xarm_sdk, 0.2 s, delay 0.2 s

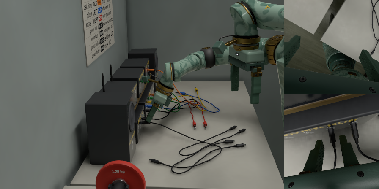R 621 -299 64, 43 -15 -89, -34 -94 0, 30. L 471 213 302, 0 0 -100, 0 -100 0, 110. Base. Camera 934 1148 622, -19 -94 -30, -98 21 -4
right.set_servo_cartesian([621.5, -298.6, 64.1, -179.9, -27.4, -19.7])
right.set_gripper_position(230)
left.set_servo_cartesian([470.9, 213.4, 301.9, 179.8, 0.1, -0.1])
left.set_gripper_position(850)
base.move(0.0, 0.0, 0.0)

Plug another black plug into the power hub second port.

right.set_servo_cartesian([586.5, -229.3, 99.6, -179.7, -26.8, -19.8])
left.set_servo_cartesian([470.6, 213.5, 302.0, 179.8, 0.1, -0.1])
base.move(0.1, 0.0, 0.0)
